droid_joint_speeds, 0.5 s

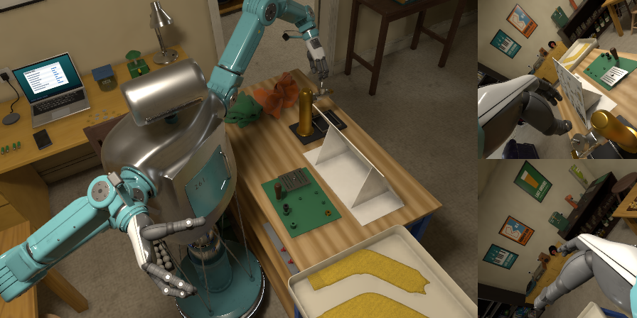R joints 31 103 24 137 -115 77 -12, 408 -357 641, 93 37 0, 35 -89 -29, 96, tips 15 -12 123, 21 106 124, 4 106 125. L joints -6 137 -75 81 -139 -78 -135, 240 625 329, 14 -3 -99, -79 60 -12, 45, tips 15 -17 124, 24 -77 126, 6 -76 125. Torso joints 372. Base. Camera 695 -556 1223, -42 54 -73, 85 51 -11

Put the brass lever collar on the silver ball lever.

[0.00, 0.00, 0.00, 0.01, 0.00, 0.00, 0.00, 0.00, 0.000, 0.000, 0.000, 0.000, 0.000, 0.000, 0.000, 0.000, 0.000, 0.57, 0.24, 0.02, 1.01, 0.05, 0.44, -0.43, 0.54, 0.000, 0.000, 0.000, 0.000, 0.000, 0.000, 0.000, 0.000, 0.000, 0.001, 0.000, 0.000, 0.000]
